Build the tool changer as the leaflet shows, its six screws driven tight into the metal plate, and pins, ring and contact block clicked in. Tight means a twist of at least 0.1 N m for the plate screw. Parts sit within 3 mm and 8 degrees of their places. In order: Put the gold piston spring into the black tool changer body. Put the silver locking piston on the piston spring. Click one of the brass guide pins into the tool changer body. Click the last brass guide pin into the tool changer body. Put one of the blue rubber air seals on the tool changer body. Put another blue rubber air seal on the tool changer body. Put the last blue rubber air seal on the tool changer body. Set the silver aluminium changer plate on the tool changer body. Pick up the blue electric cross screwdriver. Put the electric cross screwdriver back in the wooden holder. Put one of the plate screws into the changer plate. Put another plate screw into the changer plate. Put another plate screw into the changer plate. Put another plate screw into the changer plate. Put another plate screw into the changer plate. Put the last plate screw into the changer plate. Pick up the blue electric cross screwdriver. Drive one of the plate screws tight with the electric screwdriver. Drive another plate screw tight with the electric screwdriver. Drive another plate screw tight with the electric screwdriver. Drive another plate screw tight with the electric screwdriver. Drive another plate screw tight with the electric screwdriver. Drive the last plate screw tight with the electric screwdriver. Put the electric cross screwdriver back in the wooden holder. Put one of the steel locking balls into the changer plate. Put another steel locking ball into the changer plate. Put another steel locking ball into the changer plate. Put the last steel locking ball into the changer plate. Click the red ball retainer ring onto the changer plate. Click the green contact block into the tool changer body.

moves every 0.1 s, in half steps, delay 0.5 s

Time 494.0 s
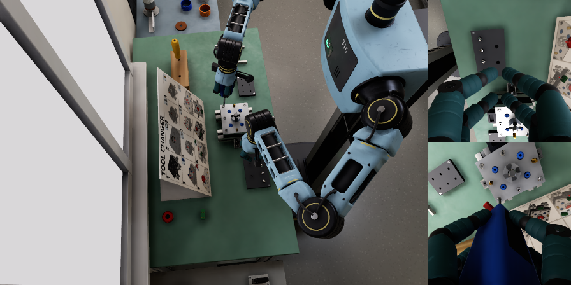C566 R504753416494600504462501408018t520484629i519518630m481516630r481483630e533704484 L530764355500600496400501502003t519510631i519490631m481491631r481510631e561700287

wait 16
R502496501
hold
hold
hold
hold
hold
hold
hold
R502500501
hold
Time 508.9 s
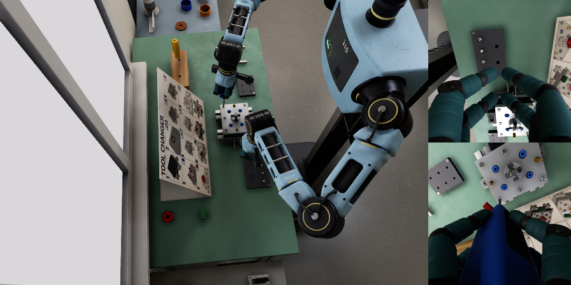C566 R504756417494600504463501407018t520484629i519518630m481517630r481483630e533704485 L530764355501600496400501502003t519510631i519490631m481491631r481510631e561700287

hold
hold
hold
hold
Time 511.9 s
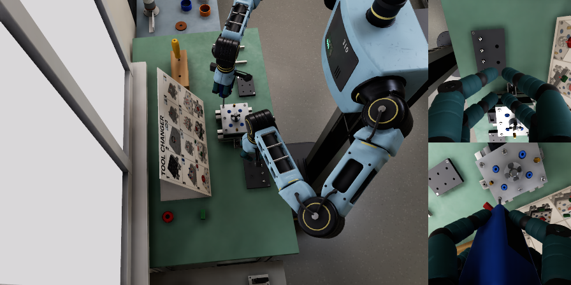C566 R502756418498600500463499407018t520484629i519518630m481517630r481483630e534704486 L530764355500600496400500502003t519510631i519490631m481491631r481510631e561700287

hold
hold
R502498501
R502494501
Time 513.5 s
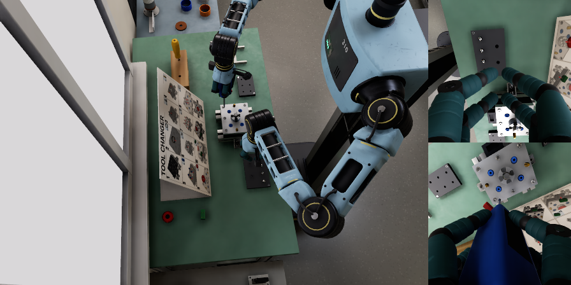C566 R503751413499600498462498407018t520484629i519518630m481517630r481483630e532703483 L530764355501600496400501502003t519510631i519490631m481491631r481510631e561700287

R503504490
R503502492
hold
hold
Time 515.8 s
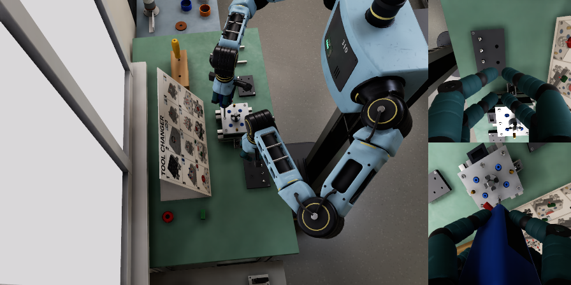C566 R503752405499600498461498408018t520484629i519518630m481517630r481483630e530705476 L530764355500600496400501502003t519510631i519490631m481491631r481510631e561700287

hold
R503498502
R503500502
hold
R503502500
hold
R503502500
R503500502
R503500502
R503500502
R502502501
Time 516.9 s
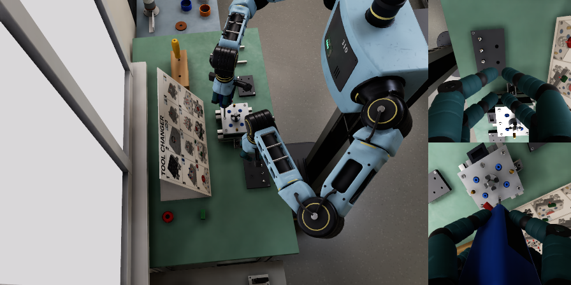C566 R503753405499600498461498408018t520484629i519518630m481517630r481483630e530705476 L530764355500600496400501502003t519510631i519490631m481491631r481510631e561700287

hold
R502500501
R503500502
R503500502
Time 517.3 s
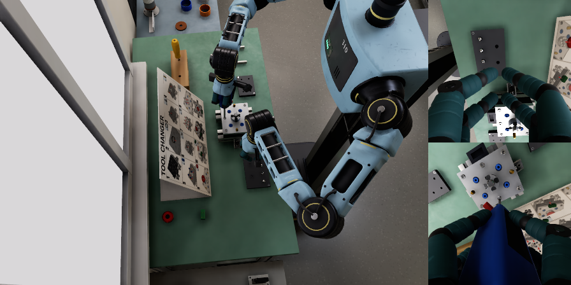C566 R503753405499600498461498408018t520484629i519518630m481517630r481483630e530705476 L530764355500600496400501502003t519510631i519490631m481491631r481510631e561700287

R504502501
hold
R502502501
hold
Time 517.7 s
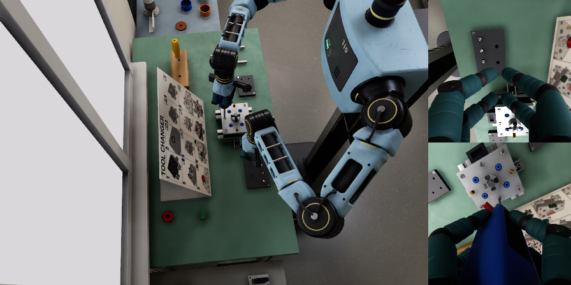C566 R503754405499600498461498408018t520484629i519518630m481517630r481483630e530705476 L530764355500600496400501502003t519510631i519490631m481491631r481510631e561700287

R502500501
R502498501
hold
hold
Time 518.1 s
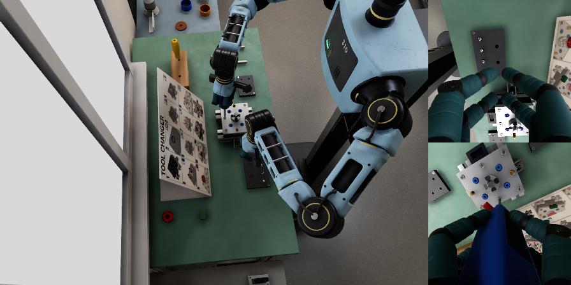C566 R503754405500600498461498408018t520484629i519518630m481516630r481483630e531706476 L530764355500600496400501502003t519510631i519490631m481491631r481510631e561700287

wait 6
R503500502
hold
hold
hold
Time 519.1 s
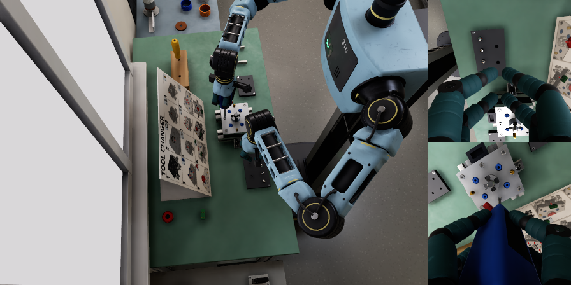C566 R503754405500600498461498408018t520484629i519518630m481516630r481483630e530706476 L530764355500600496400501502003t519510631i519490631m481491631r481510631e561700287

hold
hold
R503498500
hold
R502500501
hold
hold
R502498501
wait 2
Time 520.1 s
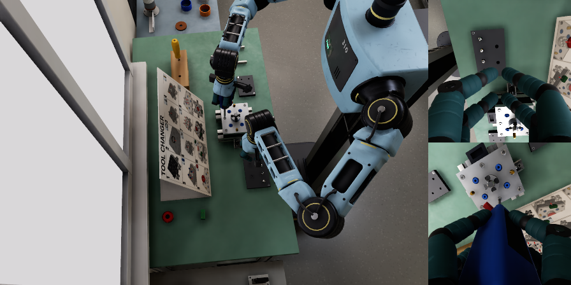C566 R503754405499600498461498408018t520484629i519518630m481516630r481483630e531706476 L530764355500600496400501502003t519510631i519490631m481491631r481510631e561700287

R502496501
R504494501
R504492501
R504490501
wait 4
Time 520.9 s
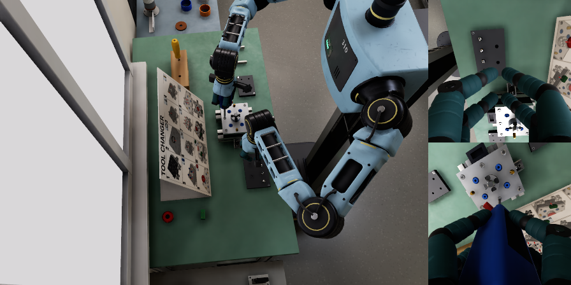C566 R503754405499600498461498408018t520484629i519518630m481517630r481483630e531706476 L530764355500600496400501502003t519510631i519490631m481491631r481510631e561700287

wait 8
R502498501
hold
hold
R502498501
hold
hold
R502496501
hold
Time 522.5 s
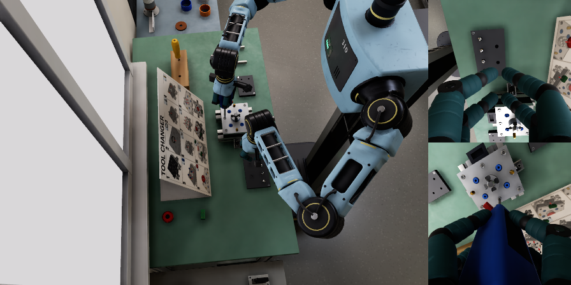C566 R503754405499600498461498408018t520484629i519518630m481517630r481483630e530706476 L530764355500600496400501502003t519510631i519490631m481491631r481510631e561700287

hold
hold
hold
R502498501
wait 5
R502496501
hold
hold
hold
hold
R507498500500500503500
hold
R507498500500500503500
hold
hold
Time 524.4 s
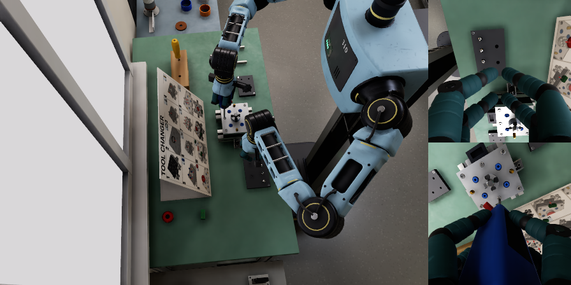C566 R503754405499600498461498408018t520484629i519518630m481517630r481483630e530705476 L530764355500600496400501502003t519510631i519490631m481491631r481510631e561700287

hold
hold
hold
hold
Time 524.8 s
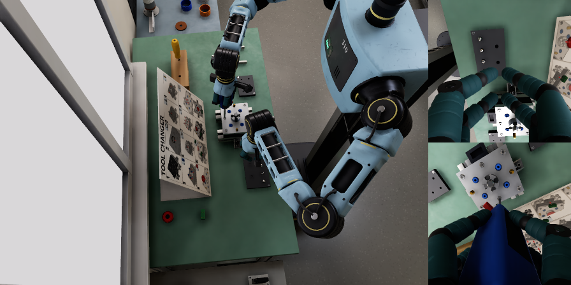C566 R503754405498600498461498408018t520484629i519518630m481517630r481483630e530706476 L530764355500600496400501502003t519510631i519490631m481491631r481510631e561700287

hold
hold
hold
hold
hold
hold
hold
hold
hold
hold
hold
hold
hold
hold
hold
hold
R503496502
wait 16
R503498500
hold
R503500500
R502500501
R502502501
hold
R504502501
hold
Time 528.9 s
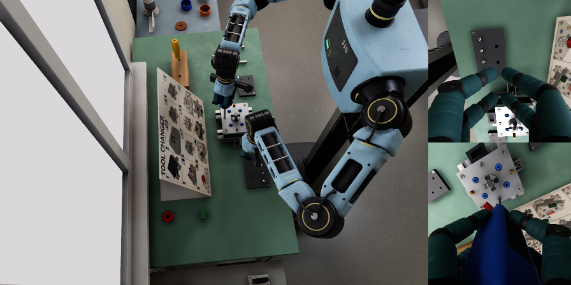C566 R503754405498600498461498408018t520484629i519518630m481517630r481483630e530706476 L530764355500600496400501502003t519510631i519490631m481491631r481510631e561700287

hold
R502498501
R500500500
hold
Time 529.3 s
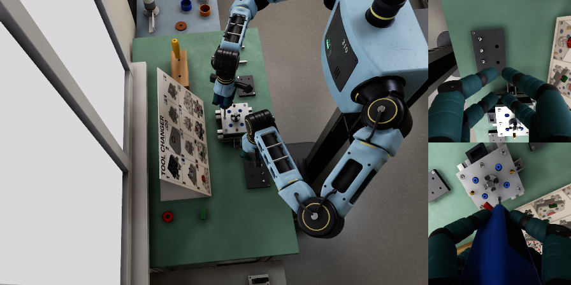C566 R503754405498600499461498408018t520484629i519518630m481516630r481483630e531706476 L530764355500600496400501502003t519510631i519490631m481491631r481510631e561700287

R503496502
hold
hold
hold
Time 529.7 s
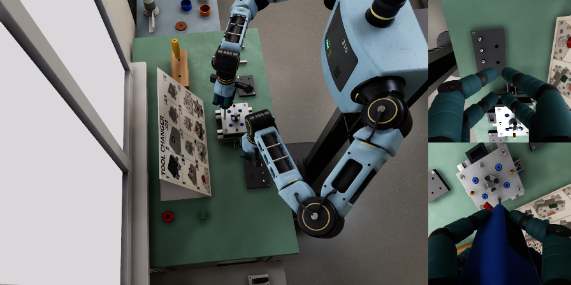C566 R503754405498600499461498408018t520484629i519518630m481516630r481483630e531706476 L530764355500600496400501502003t519510631i519490631m481491631r481510631e561700287

hold
R503500500
R502502501
R502506501
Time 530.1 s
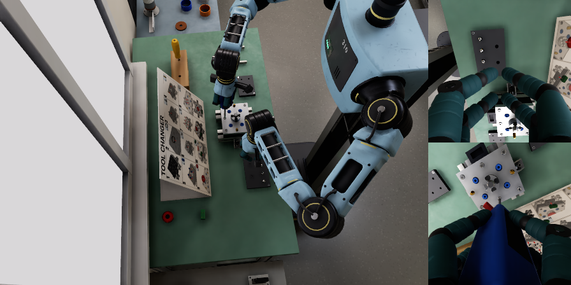C566 R503754405498600499461498408018t520484629i519518630m481516630r481483630e531706476 L530764355501600496400501502003t519510631i519490631m481491631r481510631e561700287

hold
hold
hold
hold
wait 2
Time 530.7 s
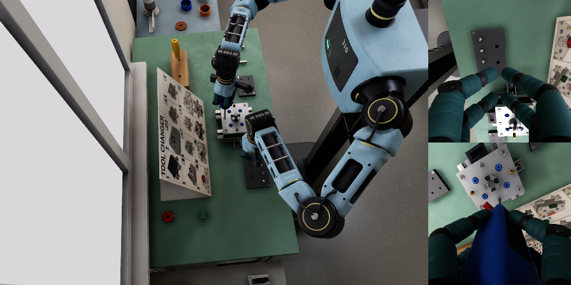C566 R504754405498600498461498408018t520484629i519518630m481516630r481483630e531706476 L530764355500600496400500502003t519510631i519490631m481491631r481510631e561700287

hold
hold
hold
hold
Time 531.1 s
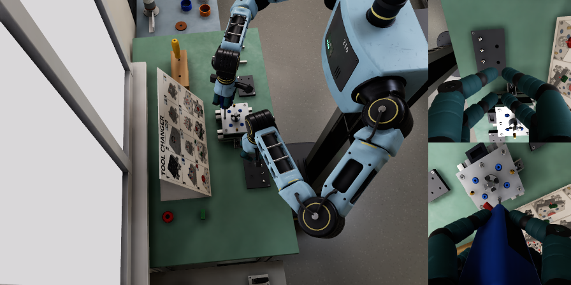C566 R504755405498600499461498408018t520484629i519518630m481516630r481483630e531706476 L530764355500600496400501502003t519510631i519490631m481491631r481510631e561700287

hold
hold
hold
R502498501
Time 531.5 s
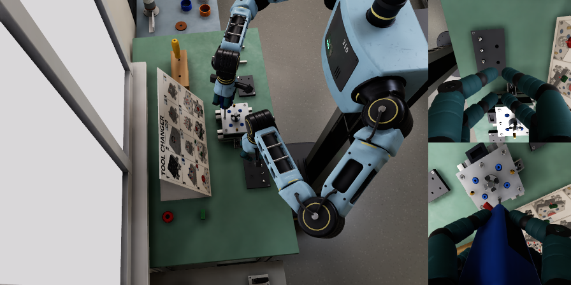C566 R504755405498600499462498408018t520484629i519518630m481516630r481483630e531706476 L530764355500600496400500502003t519510631i519490631m481491631r481510631e561700287

hold
hold
hold
hold
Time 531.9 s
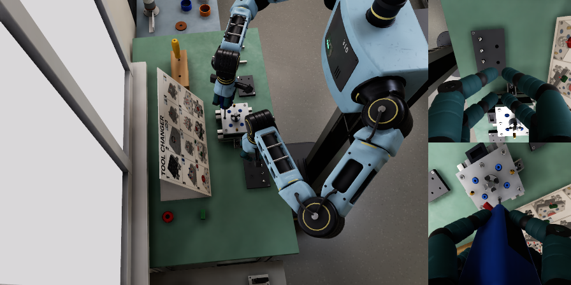C566 R504755405498600499462498408018t520484629i519518630m481516630r481483630e531706476 L530764355500600496400501502003t519510631i519490631m481491631r481510631e561700287

hold
R503502502
R502504501
R502506501
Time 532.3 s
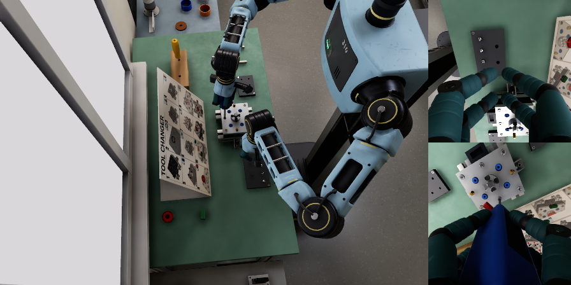C566 R503755405498600499461498408018t520484629i519518630m481516630r481483630e531706476 L530764355500600496400501502003t519510631i519490631m481491631r481510631e561700287

R502508501
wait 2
R502506501
hold
R502508501
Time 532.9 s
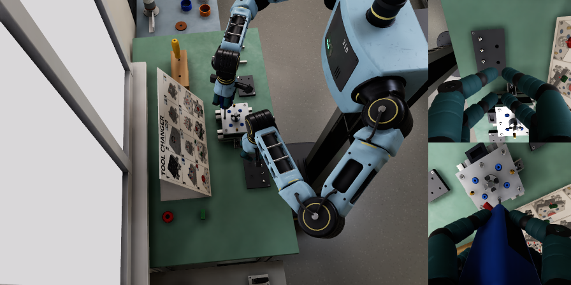C566 R504755405498600498461498408018t520484629i519518630m481516630r481483630e531706476 L530764355500600496400500502003t519510631i519490631m481491631r481510631e561700287

hold
R503508502
hold
hold
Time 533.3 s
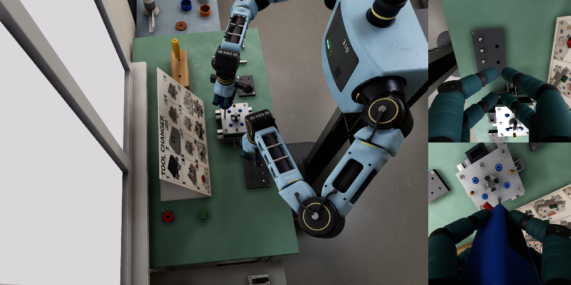C566 R504755405498600499462498408018t520484629i519518630m481516630r481483630e531706476 L530764355500600496400501502003t519510631i519490631m481491631r481510631e561700287

hold
hold
R500508503
hold
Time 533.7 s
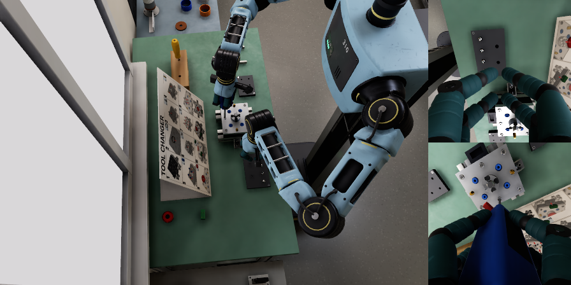C566 R504755405498600499462498408018t520484629i519518630m481516630r481483630e531706476 L530764355500600496400500502003t519510631i519490631m481491631r481510631e561700287

hold
hold
R503508502
hold
